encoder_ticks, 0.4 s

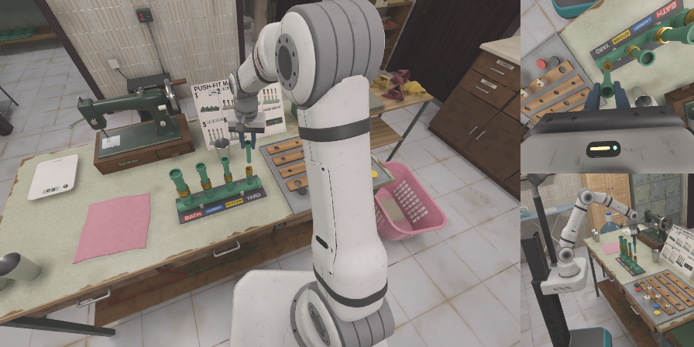R joints -22 28 101 0 51 24, 552 199 262, 0 0 -100, 4 100 0, 24. Torso joints 580. Camera -1 151 805, 62 1 -78, 1 -100 0
1797,2362,3198,2047,2632,2324,24,580

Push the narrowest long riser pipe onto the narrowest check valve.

1792,2375,3214,2050,2604,2328,14,580
